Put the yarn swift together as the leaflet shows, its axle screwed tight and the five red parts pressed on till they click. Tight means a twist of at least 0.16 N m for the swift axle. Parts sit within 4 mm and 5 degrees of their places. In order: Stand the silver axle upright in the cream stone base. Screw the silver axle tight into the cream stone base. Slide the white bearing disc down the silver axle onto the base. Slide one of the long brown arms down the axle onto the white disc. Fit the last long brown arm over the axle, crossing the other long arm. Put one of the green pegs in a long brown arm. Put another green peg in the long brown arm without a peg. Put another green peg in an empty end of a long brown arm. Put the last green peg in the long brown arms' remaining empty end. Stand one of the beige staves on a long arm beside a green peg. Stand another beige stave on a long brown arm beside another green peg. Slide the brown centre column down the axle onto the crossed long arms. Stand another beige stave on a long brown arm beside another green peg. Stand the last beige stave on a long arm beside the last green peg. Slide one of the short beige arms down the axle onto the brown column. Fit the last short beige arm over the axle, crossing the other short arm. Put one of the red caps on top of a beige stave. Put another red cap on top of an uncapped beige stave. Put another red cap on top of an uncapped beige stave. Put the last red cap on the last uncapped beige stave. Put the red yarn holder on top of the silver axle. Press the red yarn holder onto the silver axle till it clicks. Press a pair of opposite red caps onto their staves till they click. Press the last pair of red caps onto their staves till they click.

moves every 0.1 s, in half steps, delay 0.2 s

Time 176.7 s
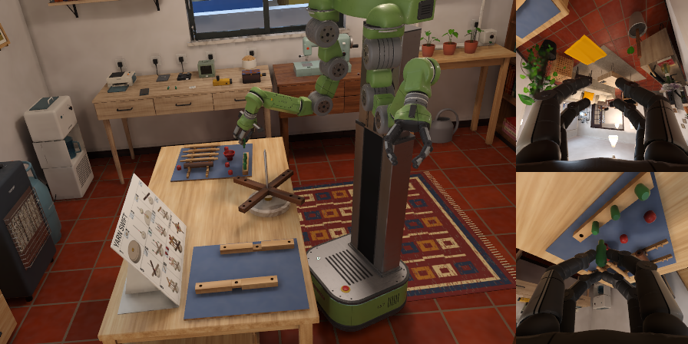C530 R465721713464589529439501421011t518486647i518513647m482505644r482492644e556687726 L586642501470570435590499457037t519527646i518474646m482474646r482526647e602654598

R502482374500480500500
R504476375498478499500
R504472375498476499500
R503466379498472499500
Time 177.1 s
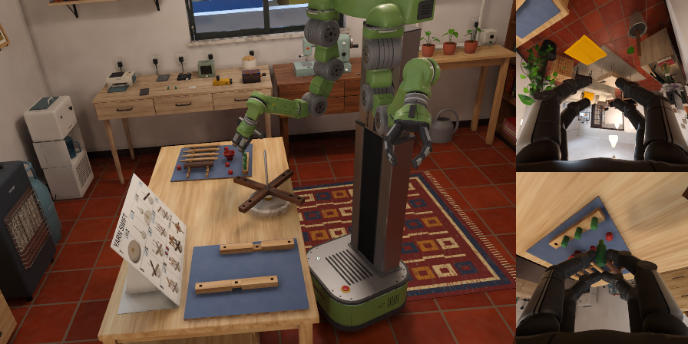C530 R465717686461589525450502413011t518486647i518513647m482505644r482492644e548685719 L586642500470570435590499457037t519527646i518474646m482474646r482526647e602654598

R503462379498470499500
R504460382497466498500
R505462380496464499500
R505468380496460499500e474460427 Le503498482
